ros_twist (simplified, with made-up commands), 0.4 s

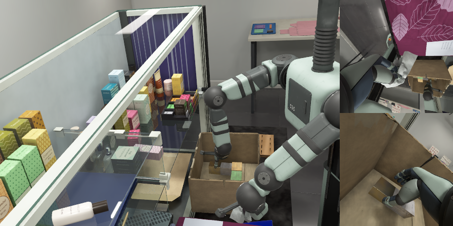R 326 -367 75, 15 -23 -96, -49 -86 13, 58, tips 13 4 105, 18 75 106, 3 74 105, -10 75 102. L 415 226 359, 3 -93 -36, 55 -28 79, 0, tips 8 -38 103, 18 -40 105, 3 -44 108, -10 -38 102. Base. Camera 702 966 1093, -11 -88 -46, -98 19 -11

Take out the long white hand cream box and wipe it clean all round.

right_twist: {linear: {x: 0.002, y: -0.002, z: -0.005}, angular: {x: 0.00, y: 0.00, z: 0.00}}
right_gripper: {position: 0.060}
right_thumb: {thumb_x: 0.000, thumb_y: -0.003, thumb_z: 0.000}
right_index: {index_x: 0.000, index_y: 0.003, index_z: 0.000}
right_middle: {middle_x: -0.001, middle_y: 0.003, middle_z: -0.001}
right_ring: {ring_x: 0.000, ring_y: 0.003, ring_z: 0.000}
left_twist: {linear: {x: 0.000, y: 0.000, z: 0.000}, angular: {x: 0.00, y: 0.00, z: 0.00}}
left_gripper: {position: 0.000}
left_thumb: {thumb_x: 0.000, thumb_y: 0.000, thumb_z: 0.000}
left_index: {index_x: 0.000, index_y: 0.000, index_z: 0.000}
left_middle: {middle_x: 0.000, middle_y: 0.000, middle_z: 0.000}
left_ring: {ring_x: 0.000, ring_y: 0.000, ring_z: 0.000}
cmd_vel: {linear: {x: 0.000, y: 0.000}, angular: {z: 0.000}}
